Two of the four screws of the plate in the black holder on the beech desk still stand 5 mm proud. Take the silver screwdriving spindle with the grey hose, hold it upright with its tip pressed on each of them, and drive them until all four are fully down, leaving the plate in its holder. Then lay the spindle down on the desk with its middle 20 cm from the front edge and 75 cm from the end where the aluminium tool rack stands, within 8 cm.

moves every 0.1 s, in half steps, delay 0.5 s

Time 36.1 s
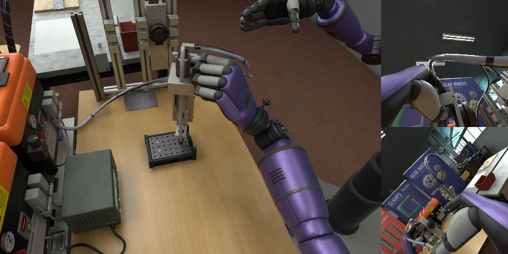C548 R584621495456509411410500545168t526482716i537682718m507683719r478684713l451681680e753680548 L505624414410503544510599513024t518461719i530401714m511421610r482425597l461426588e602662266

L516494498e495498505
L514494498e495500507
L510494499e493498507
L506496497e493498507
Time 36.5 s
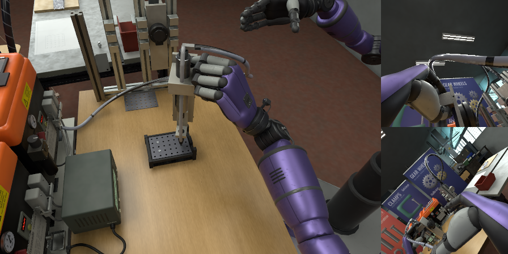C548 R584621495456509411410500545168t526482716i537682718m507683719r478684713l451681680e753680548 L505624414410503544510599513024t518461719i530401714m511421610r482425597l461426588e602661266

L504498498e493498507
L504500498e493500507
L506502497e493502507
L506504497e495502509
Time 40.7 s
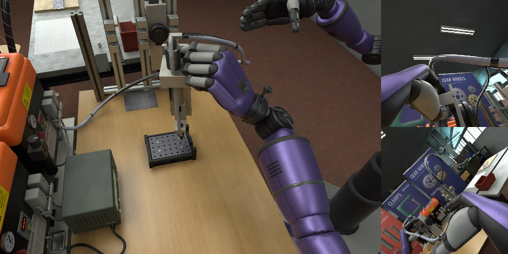C548 R584622495456509411411500545168t526482716i537682718m507683719r478684713l451681680e753680548 L494614411412516544524596512024t518460719i528400715m511421610r482425597l461426588e596654263

L437458461503504475500e463442496
L443472460505504475500e471452497
L459496463509502475500i502513496e484470498
L476518465513502476500e492486501
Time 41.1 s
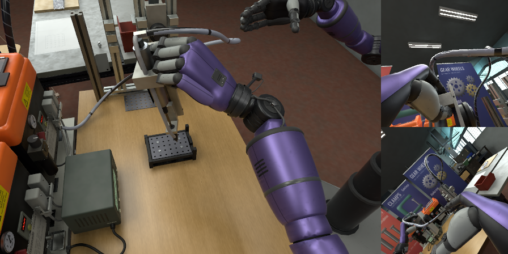C548 R584621495455509411411500545168t526482716i537682718m507683719r478684713l451681680e753681548 L477609404417532545541590511023t517460719i528400715m511421610r482425597l461426588e588641258

L484532468515502476500e498498500
L480534466515500476500e496500504
L478532466513500476500e495498505
L480534464513500474500e495496505
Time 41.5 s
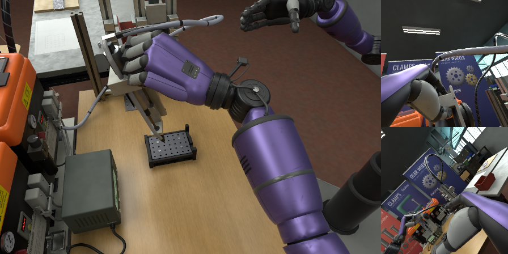C548 R584621495455509411411500545168t526482716i537682718m507683719r478684713l451681680e753680548 L463609397424546546557581513024t516460719i528399715m511421610r482424597l461426588e584630255

L481536462513500474500e494494503
L481556458509500475500t506477493i502509497e494488499
L497576454501500476500e499480488
L520566445493500479500t501512505i497486506m500503520r500505518l502505516
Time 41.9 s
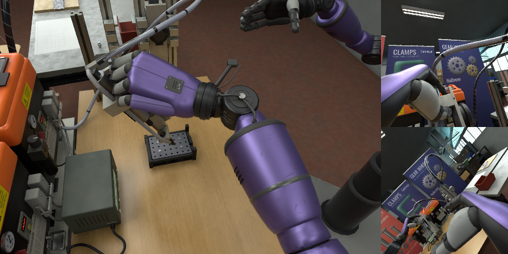C548 R584621495456509411411500545168t526482716i537682718m507683719r478684713l451681680e753680548 L458621392432554549569569520023t516459719i528398716m511421610r482425597l461426588e585629252

L541546439488500481500t501510505i497487506
L549542438486502482500t500507504i497491504
L545548440484502482500t500498502i500502501
L541552439484502480500t500496500i500505500
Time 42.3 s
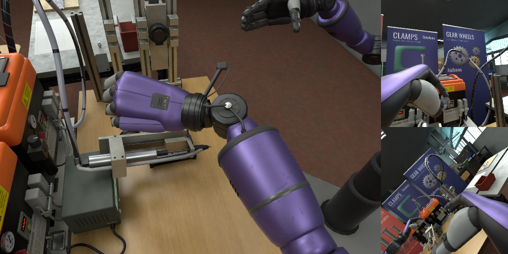C548 R584622495455509411411500545168t526482716i537682718m507683719r478684713l451681680e753680548 L455633385442562554580554524000t526426712i530406714m511421610r482425598l461426588e587623246

L543548438484502480500t500495500i501505500
L545544438484502482500t500495500i501505500
L545546436484502482500i501505500
L545550438485502480500i500505500
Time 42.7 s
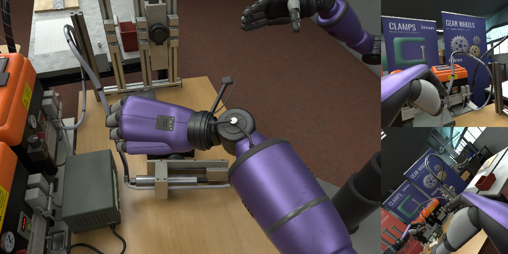C548 R585621495456509411411500545168t526482716i537682718m507683719r478684713l451681680e753680548 L465643373451572549586547519000t526434718i527394720m511424629r483430615l463431604e593609234

L548552446487502479500i500505500
L551552456490504481500i500505500
L555558467494504481500t500494498i501507498l500500499
L556562479498502482500t501481493i503518493m500500495r500499496l500500496
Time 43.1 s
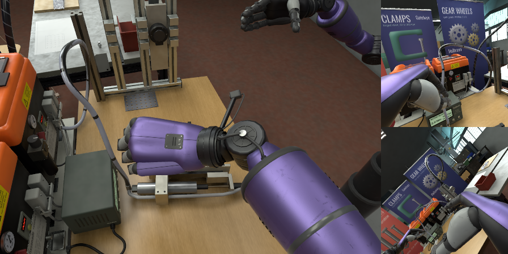C548 R585621495456509411410500544168t526482716i537682718m507683719r478684713l451681680e753680548 L474654361460582542592538513000t527428718i529401720m511424630r483430615l463431604e597592226

L557562485500502482500t503470489i505528488m500501494r500500495l501499495
L555558487502502484500t503469488i505530487m500501494r500500495l502499496
L549550486502502484500m500500494r500500495l501499496
L541542489500502486500i506530487m500500494r500499495l501499496
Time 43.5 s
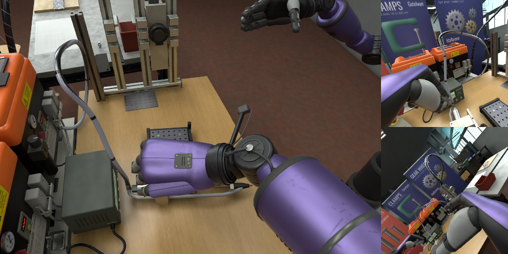C548 R585621495456509411410500544168t526482716i537682718m507683719r478684713l451681680e753680548 L486666352473588539596526509000t526428718i528406720m511424630r483430615l463431604e601578223

L531530490499502490500m500500495r500499495l500499496
L523522493499502494500m500500495r500499495l500499496
L513508494m500500495r500499495l500499496
L505502495500500498500m500499495r499499495l500499496
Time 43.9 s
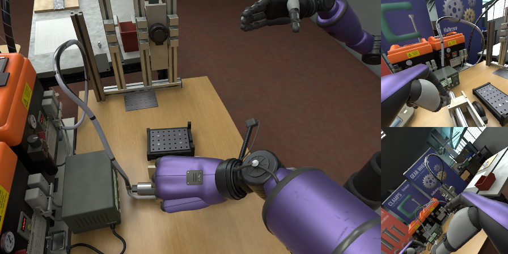C548 R585621495456509411410500544168t526482716i537682718m507683719r478684713l451681680e753680548 L498679351484590541599514508000t526426717i529407719m511424622r483429609l463430598e602573222

Lm500499496r499498496l500499497
Lm500498497l500499498
Lm500498498r500497498l500499499
L504496496
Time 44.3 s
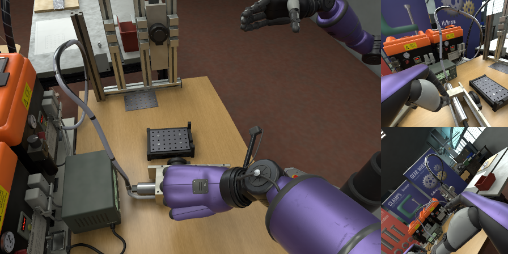C548 R585621495456509411410500544168t526482716i537682718m507683719r478684713l451681680e753680548 L503684350489590541599509507000t526426717i529407719m511424615r483428602l462429592e602572222

L502496498498500502500t503476491i504524490m500500501r500499500l501500501
L498494502496498504500t501504499i500497499m500501503r500501503l501501503
L495492509493498507500t501524501i498471501m500501510r500503509l501502508
L492490515489498511500t501535502i498464501m500502511r500504515l501503508
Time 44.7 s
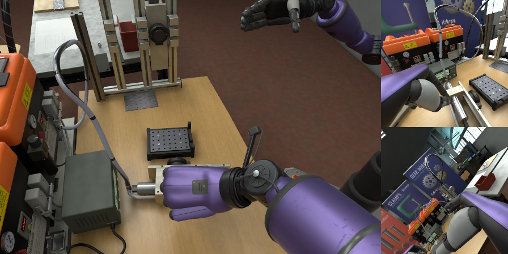C548 R585621495456509411410500545168t526482716i537682718m507683719r478684713l451681680e753680548 L503685350490591541599508507000t526426717i529407719m511422610r482426598l461427589e602573222

L488488520488496514500t499534501i498473500
L487488524486496516500t499521499i499487499m499500504r500501507l500501503
L485488526484496516500m499500508l500500503
L485488526484496516500l501500503e471626546
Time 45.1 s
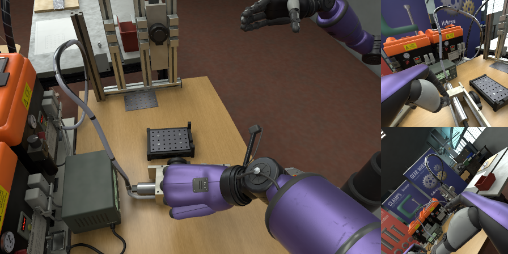C548 R585621495456509411410500545168t526482716i537682718m507683719r478684713l451681680e753680548 L502684351487591539599511507000t527433717i528399719m511422615r483427603l462428593e601576222

L483492528486496518500t500501500m500500504l501500503e470618552
L483496528486496518500m500500501
L483506528484496518500l500501502
L481510528484496518500
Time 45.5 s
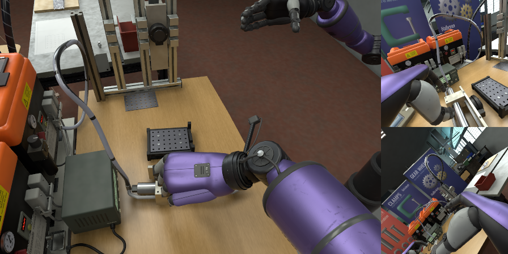C548 R585621495456509411410500545168t526482716i537682718m507683719r478684713l451681680e753680548 L498681356476593528597522508046t526468717i526368719m511424626r483430615l462430600e598593226

L483516528484496518500l501501501
L483516528486496518500
L485516526486496516500
L487514524488496516500
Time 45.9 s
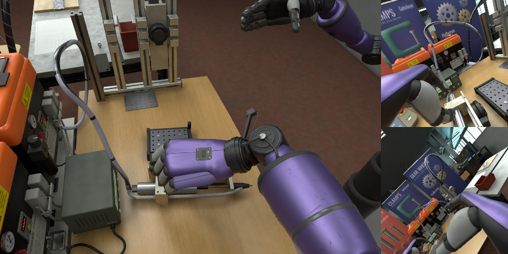C548 R585621495456509411411500545168t526482716i537682718m507683719r478684713l451681680e753680548 L493680361464592516593535507047t526469717i526367719m511424630r483430615l462431603e594611234

L490512519489496513500
L493508513493498509500
L497504508497500506500
hold
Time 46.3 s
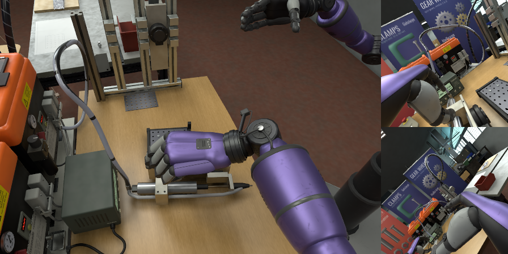C548 R585621495456509411411500545168t526482716i537682718m507683719r478684713l451681680e753680548 L488684366453588504588546505047t526469717i526367719m511424630r483430615l463432604e591628245

L502500498500500500500
hold
hold
L504512500
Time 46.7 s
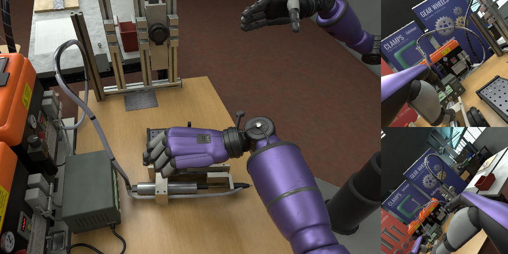C548 R584621495456509411410500545168t526482716i537682718m507683719r478684713l451681680e753680548 L485685369447585498585553504047t526469717i526367719m511424630r483430615l463432604e590635252

L506528499
L506546499
L504556498e503530524
L504556498e501530524
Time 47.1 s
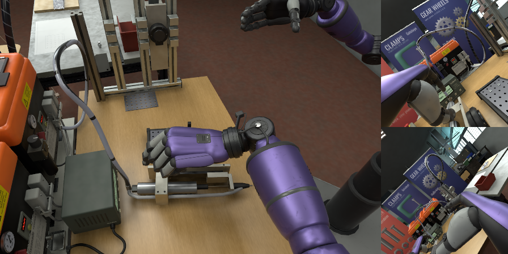C548 R584621495456509411410500545168t526482716i537682718m507683719r478684713l451681680e753680548 L485686369447585497585553504047t526469717i526367719m511424630r483430615l463432604e590636252

L504544500e501530524
L504536498e501526524
L504530498e501522522
L502528498t498501500e499522522
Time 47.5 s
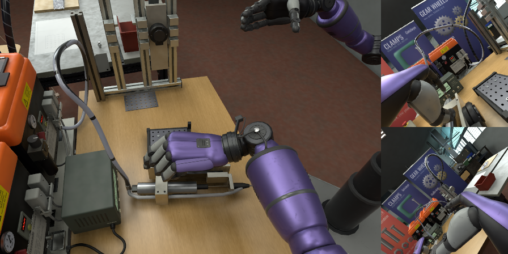C548 R585621495456509411410500545168t526482716i537682718m507683719r478684713l451681680e753680548 L486695369448585497585553504047t526469717i526367719m511424630r483430615l463432604e591639253

L502526498
hold
L502514496t499504501
Lt499506501
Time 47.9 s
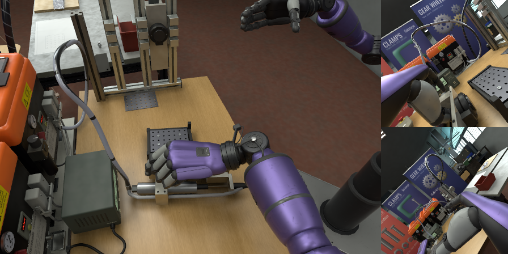C548 R585621495456509411410500545168t526482716i537682718m507683719r478684713l451681680e753680548 L486703369447585498585553504046t527468717i526367719m511424630r483430615l463432604e593642254

Lt499507501
Lt499495500i500504500
Lt500492500i500505500
Lt500492500i500505500
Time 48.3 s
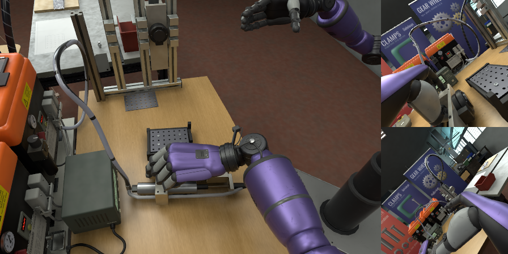C548 R585621495456509411410500545168t526482716i537682718m507683719r478684713l451681680e753680548 L486705370449586498586551504043t526465717i526367719m511424630r483430615l463432604e593643255

Lt500493500i500505500
Lt500493500i500505500
Lt500493500i500505500
Lt500492500i499505500
Lt500492500i499500500
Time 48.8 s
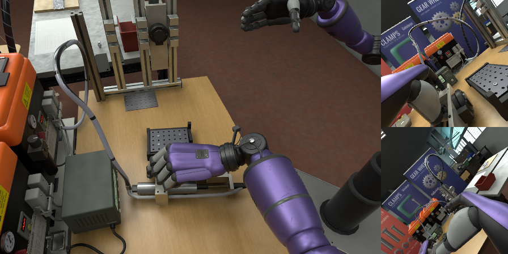C548 R585621495456509411410500545168t526482716i537682718m507683719r478684713l451681680e753680548 L487706370449586498586551504038t526461718i527371719m511424630r483430615l463432604e593643255

Lt500491499
hold
Lt500492499
hold
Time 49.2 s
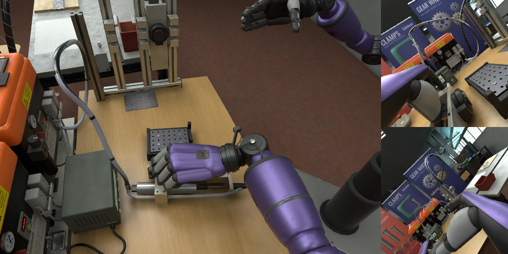C548 R585621495456509411410500545168t526482716i537682718m507683719r478684713l451681680e753680548 L487706370449586498586551504033t526458718i527374720m511424630r483430615l463432604e593643255

hold
hold
hold
hold
